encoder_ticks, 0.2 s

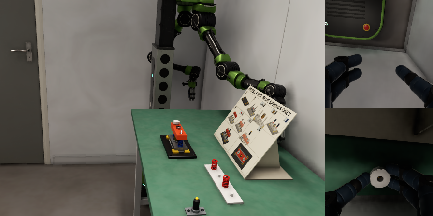R joints 71 43 48 -10 -55 -166, 286 -873 830, -4 4 -100, -13 99 5, 21, tips 0 -19 145, 12 18 147, -12 18 146. L joints -22 -42 124 -35 -96 -68, 183 239 723, 0 -5 -100, 1 100 -5, 50, tips 0 34 145, 12 -33 147, -12 -33 147. Torso joints 598. Base. Camera -463 -2042 1366, 17 94 -30, 99 -16 7
2854,2532,2599,1931,1423,161,21,0,-19,145,12,18,147,-12,18,146,1803,1568,3455,1654,961,1275,50,0,34,145,12,-33,147,-12,-33,147,598,0,0,2048

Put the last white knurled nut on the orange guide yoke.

2846,2471,2761,1936,1322,150,6,0,-10,141,12,8,144,-12,10,144,1805,1568,3455,1654,963,1274,49,0,34,145,12,-33,147,-12,-32,147,598,0,0,2048
